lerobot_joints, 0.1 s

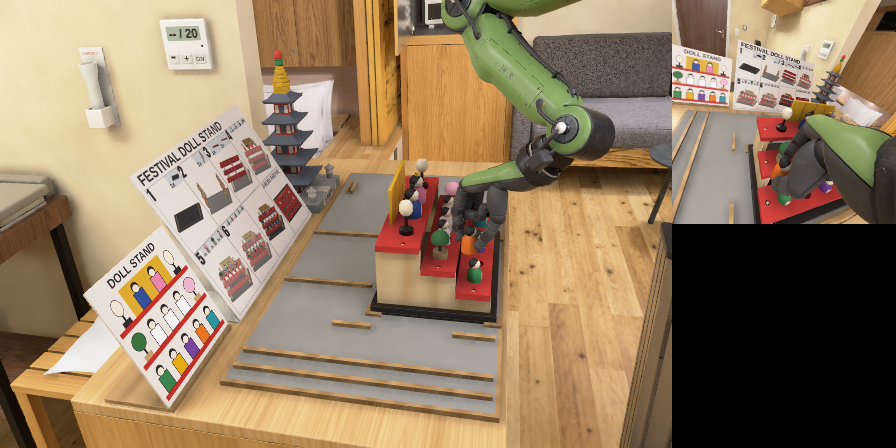R joints -63 58 139 -105 170, 110 -432 155, 20 -22 -96, -48 -87 10, 10, tips 15 28 124, 15 63 125, 6 44 68, -10 41 61. Torso joints 915. Base. Camera 923 -314 592, -83 -34 -45, -35 93 -7
{"j1.pos": -63.1, "j2.pos": 58.1, "j3.pos": 139.4, "j4.pos": -104.7, "j5.pos": 170.1, "grip.pos": 11, "thumb_x.pos": 14.9, "thumb_y.pos": 28.2, "thumb_z.pos": 124.5, "index_x.pos": 15.2, "index_y.pos": 63.0, "index_z.pos": 125.3, "middle_x.pos": 6.4, "middle_y.pos": 43.8, "middle_z.pos": 68.4, "ring_x.pos": -9.6, "ring_y.pos": 41.1, "ring_z.pos": 60.9, "t1.pos": 914.7, "forward.pos": 0.0, "left.pos": 0.0, "turn_left.pos": 0.0}

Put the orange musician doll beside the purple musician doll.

{"j1.pos": -63.4, "j2.pos": 58.3, "j3.pos": 139.4, "j4.pos": -104.5, "j5.pos": 170.4, "grip.pos": 0, "thumb_x.pos": 15.5, "thumb_y.pos": 33.3, "thumb_z.pos": 123.4, "index_x.pos": 15.9, "index_y.pos": 58.3, "index_z.pos": 124.8, "middle_x.pos": 6.3, "middle_y.pos": 43.7, "middle_z.pos": 68.5, "ring_x.pos": -9.6, "ring_y.pos": 41.1, "ring_z.pos": 60.8, "t1.pos": 914.7, "forward.pos": 0.0, "left.pos": 0.0, "turn_left.pos": -6.6}
